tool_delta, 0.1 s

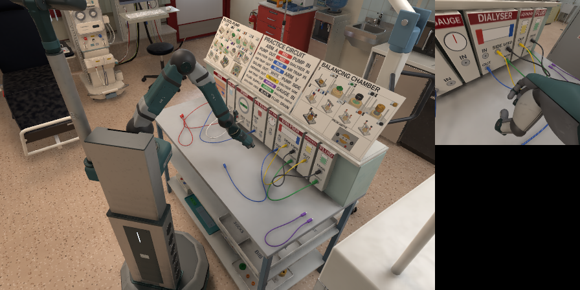R 139 964 1171, -2 84 54, 85 30 -44, 16, tips 17 25 106, 17 69 108, 6 44 74. Base. Camera 1978, 0 64 77, 100 0 0

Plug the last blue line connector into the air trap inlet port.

R478485502498491483501t500499500i500500499m500500501
